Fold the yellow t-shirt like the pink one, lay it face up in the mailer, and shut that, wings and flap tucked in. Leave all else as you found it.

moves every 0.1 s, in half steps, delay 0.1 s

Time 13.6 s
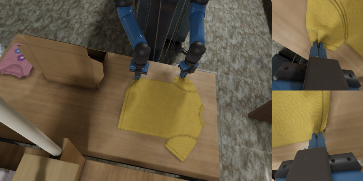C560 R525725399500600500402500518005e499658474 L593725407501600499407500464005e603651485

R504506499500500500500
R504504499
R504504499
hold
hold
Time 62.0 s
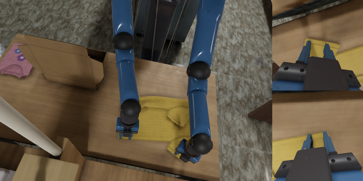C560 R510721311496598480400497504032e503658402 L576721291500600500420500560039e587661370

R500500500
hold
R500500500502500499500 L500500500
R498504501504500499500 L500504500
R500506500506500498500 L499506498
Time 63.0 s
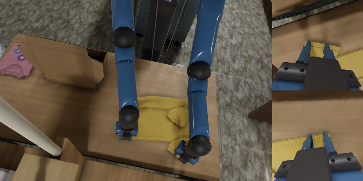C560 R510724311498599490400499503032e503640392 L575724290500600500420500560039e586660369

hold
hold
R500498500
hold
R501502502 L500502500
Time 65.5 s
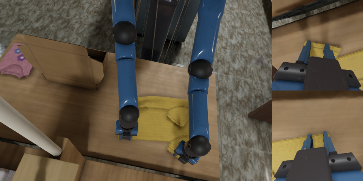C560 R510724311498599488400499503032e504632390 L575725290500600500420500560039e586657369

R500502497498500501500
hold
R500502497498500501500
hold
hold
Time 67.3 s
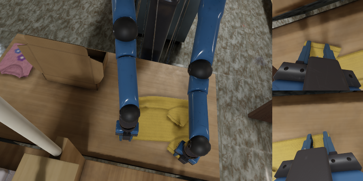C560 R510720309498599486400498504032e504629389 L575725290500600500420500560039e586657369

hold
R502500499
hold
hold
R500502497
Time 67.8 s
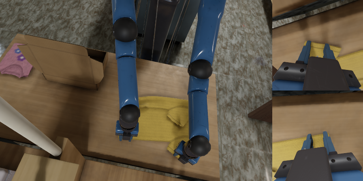C560 R510721309498599486400498504032e504629389 L575725290500600500420500560039e586657369

R499502496498500501500
R501502494
R501502492498500501500e500544517
R501504494497498500500e500556520
R502502496496498501500e500552520
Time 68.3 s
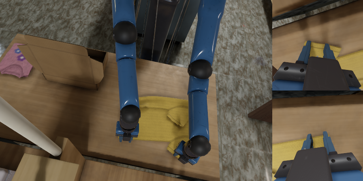C560 R510721308498599484400498503032e503638392 L575725290500600500420500560039e586657369

R502500499496500501500e500554524
R501500504496500501500
R499498506496500501500
R500498510497500502500
R500496510497500502500
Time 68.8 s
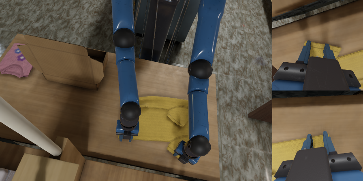C560 R510720309497598480400497503032e503650398 L575725290500600500420500560039e586657369

R500498510
R499498508
R501498504499500498500
hold
hold
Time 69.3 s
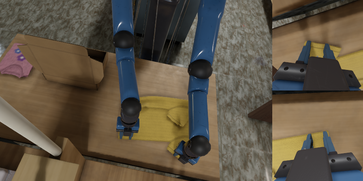C560 R510720311497598479400497503032e503658403 L575725290500600500420500560039e586657369

hold
hold
R500504500
R499510498498502501500
R499514498
R500514500498500501500
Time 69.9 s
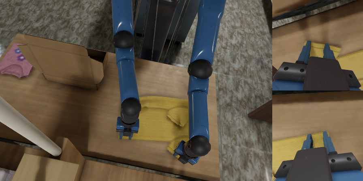C560 R510721311496597478400497504032e503658403 L575725290500600500420500560039e586657369

R499512498
R499510498
R499506498
hold
hold
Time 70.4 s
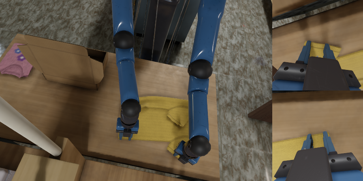C560 R510723311496597477400496504032e503658403 L575725290500600500420500560039e586657369

hold
R500502500
R502504499
R500504497
R499504498
hold
R500506500 L500506500
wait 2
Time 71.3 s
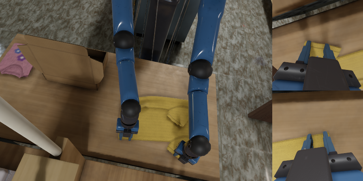C560 R510724311496597477400497504032e503657403 L575725290500600500420500560039e586657369

L500506500500500500500
R499506498501500502495 L500506500500500500495
R500508500
R502508499500500500490 L500506500500500500490
R502506499
R500506500501500502497 L500508500500500500495
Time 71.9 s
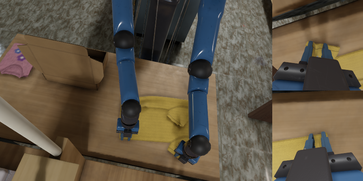C560 R511724311496597477400497504022e503657403 L575725290500600499420500560029e586658369

R502506499
R503506500500500500496 L500506500502500499494
hold
R502508499500500500496 L500506500500500500495
R503508500
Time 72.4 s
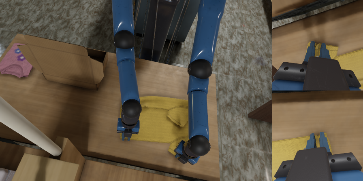C560 R511724311496597477400497504015e503657403 L575725290500600500420500560018e586657369

R503508500501500502497 L501508502500500500496
hold
R502508499500500500497 L500506500502500499497
R503506500
R503508500
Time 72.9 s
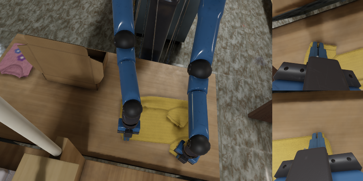C560 R512724310496597477400496504003e504657402 L575725290500600499420501560006e586658369

hold
R503508500
R503508500500500500490
hold
hold
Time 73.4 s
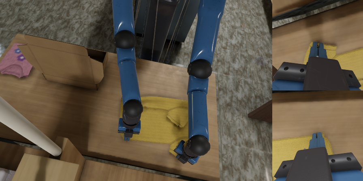C560 R512724311496597476400496504003e504657403 L575725290500600499420501560006e586657369

hold
hold
hold
hold
L502508499500500500497
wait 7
R501504502 L501500502497498500500
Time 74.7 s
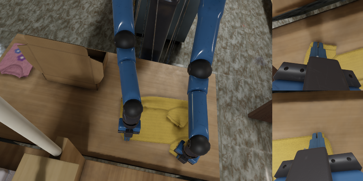C560 R512724311496597476400496504003e504657403 L575725290500600499420501560004e586657369

R501500502497500500500 L501492502494496502500
R501496502494500499500 L501486504491496501500
R501492504494500499500 L500480507488496501500
R501490504493500497500 L500476510487494502500
R501490504492500499500 L501474509487494502500
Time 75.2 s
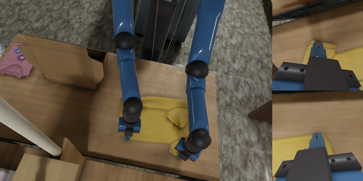C560 R512723311497596472400498504003e504662407 L575721291499599490417505556004e587667376

R500488503492500499500 L502472513486494500500
R501488504490500497500 L502470516484492502500
R500488507488500497500 L501470519482490503500
R500488510484500499500 L502468523480488502500
R499486513483500500500 L503464528478486504500
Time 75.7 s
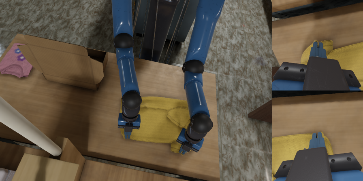C560 R512719313499592462400500504003e503671414 L576712296499596473413512548004e588677388

R502484516483500500500 L503462535477484506500
R501484519481500501500 L502466540477482509500
R501488519481500501500 L503470542479482508500
R502492516484500502500 L505476541480482510500
R502494516484500502500 L504480539481482511500
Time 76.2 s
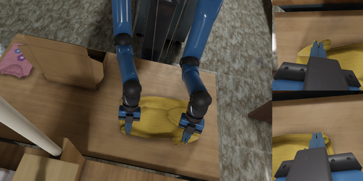C560 R513716317498585448400500504003e502679424 L577703306498589455406514532004e589686401

R502494516486500500500 L502484538484482512500
R499496516486500500500 L501486536484482512500
R499496513488500501500 L502490533487484512500
R500496514490500500500 L502492530488484511500
R500498514490500500500 L504494526489486508500
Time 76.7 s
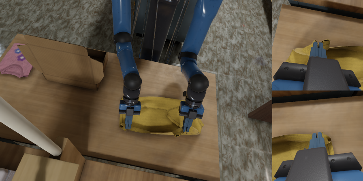C560 R513714321498578437400500504003e501685434 L577700316497581441401506514004e592692417

R500498510491500501500 L503496525490488507500
R501498509493500500500 L502496523491490509500
R501500509494500499500 L502496520493492507500
R501498504496500501500 L501498512
L500500503498498501500
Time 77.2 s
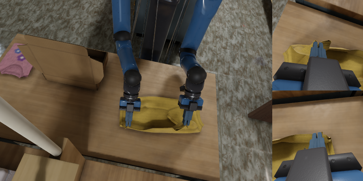C560 R513714324497573432400500504003e501688441 L578698322497576435400500504004e593695428

hold
R500502500
hold
hold
R500500503
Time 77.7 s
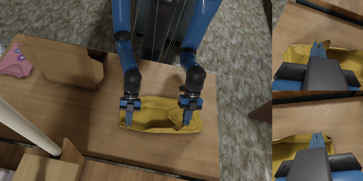C560 R513714324497573432400500504003e501689441 L578699322497575434400499503004e593695428

L502500499
hold
L500500500
hold
hold
R499498506497500500500e500518503 L500502510497496502500e501516504
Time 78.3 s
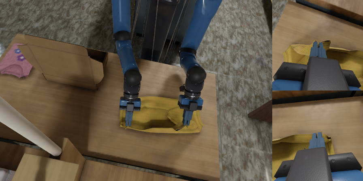C560 R513714324497573432400500504003e501689441 L578699322497575434400500503004e593695428

R500498510 L502506520496494505500
R501498512496500501500 L504506526496492508500
R501496512493500500500 L503506528494490509500
R499500516491498501500 L502514533491488511500
R499500516490498500500 L504518536490486514500
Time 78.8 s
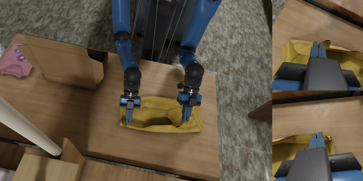C560 R513714327497569428400500503003e500693446 L579701329497572430400492495004e595698438

R499502516490500500500 L505520541490486514500
R499504516488500501500 L506522543490486514500
R502504516490500500500 L506526540492486513500
R502504516494500499500 L505528538495488513500
R499506513496500501500 L506530535497490512500
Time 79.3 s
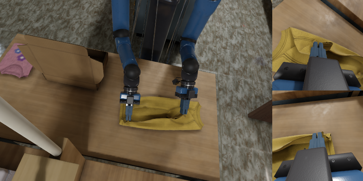C560 R513715331498563422400500503003e499695453 L580707339498566425403479484004e599698454

R500506510 L505530531497492510500
R500508510 L503526525499494508500
R500506507497500500500 L504522519499494508500
R502506506 L504520517497494507500
R502504506 L503516515498496504500
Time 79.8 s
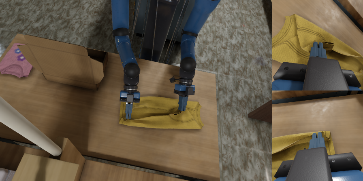C560 R513717334498561421400500503003e498696457 L582714346498564423407470478004e602695466

R500502503 L501510509500498503500
hold
hold
hold
hold
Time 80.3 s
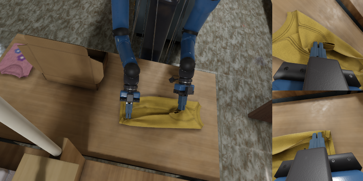C560 R513717334498561421400500503003e498696458 L582716348497564423408469477004e603694469

R501500502500500500510 L501500502500500500510
R501500502498500501512 L501500502500500500512
hold
R500500500500500500520 L498500501500500500520
hold
R500498500500500500511 L500500500502500499508
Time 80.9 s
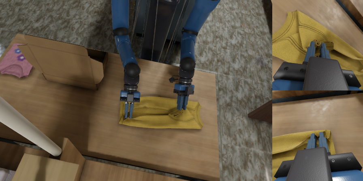C560 R513717334497560420400500503019e498696458 L582716348497564423408469477024e603694469

L501500502
hold
R500496503507500500500 L501496502507500500500
R501490504514500500500 L500490503512500499500
R500482503517500500500 L500482503514500500500
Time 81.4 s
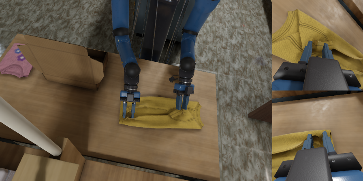C560 R513716335497563423400500503030e498696456 L582716348498567426408470476032e603695467

R500478503517500500500 L500476503516502498500
R500476503517500500500 L500476500516502498500
R500478503519500499497 L498478501516502498500
R501480502522500499500 L500480500519502496500
R502484499522500499500 L502484496521504495497
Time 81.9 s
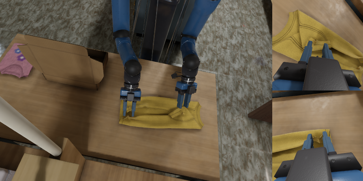C560 R513711336498576435400500503030e500693446 L582710349498577436407476473032e599697456

R501486492523500498496 L502488489522506496500
R502486489524500500496 L500490483522506496500
R504488485524500500500 L501490477522504496500
R504488482524500500500 L500490473524504495500
R505488479523500498500 L502492469524506495500
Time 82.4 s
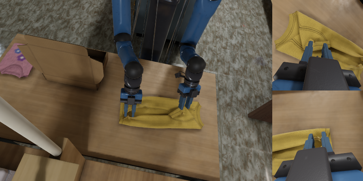C560 R514707333498588453400500503024e502685431 L582707345499589454405485474029e595698435

R505490479522500499500 L502492469520506498500
R502492486513500501500 L502494482512502499500
R500496497504500499497 L501498494503500498497
R500498503500500500497
R500498503
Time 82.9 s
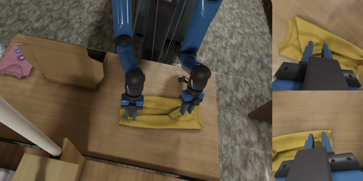C560 R514705329499594465400500503024e503680423 L582706339500594465404490475029e593696425

L498498501
hold
hold
hold
hold
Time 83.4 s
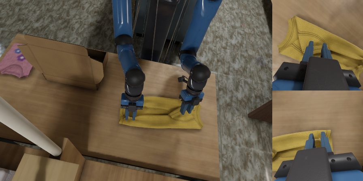C560 R514705329499593465400500503021e503680423 L582706339500594465404490475026e593696425

R499510491502500499500 L507512485502496503500
R500522480504500499500 L513526471505490504496
R501526477506502501500 L514532468506488505500
R500524483504502499500 L512530472506488505494
R500522490504500499500 L510526483503488505500
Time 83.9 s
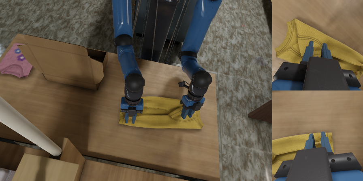C560 R514710326498595468400500504021e503678420 L585711334499595469406488468020e594696420

R499522496504500499500 L504524492502490503500
R500526500 L500526500501494502500
R501526502502500499500 L500526503
R500524503 L499524508500500500500
R501518504 L497518510
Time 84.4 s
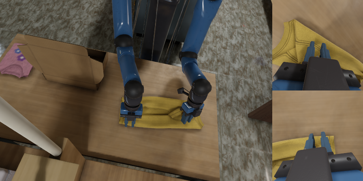C560 R515717325499596471400501504021e503677419 L585719333499596470409487462020e594696423

R501510509 L497508512
R501502512 L494502516
R499500516 L492498523
R500500517 L490500527
R501500519 L488500528
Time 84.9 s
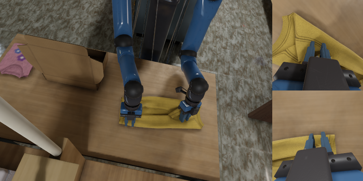C560 R514719328499596471400501504021e503680422 L584720337499595470409487462020e594697428

R501500522 L489500530
R501500522 L489498530
R501500519 L489498530
R500500517 L489500530
R501502519 L489500530
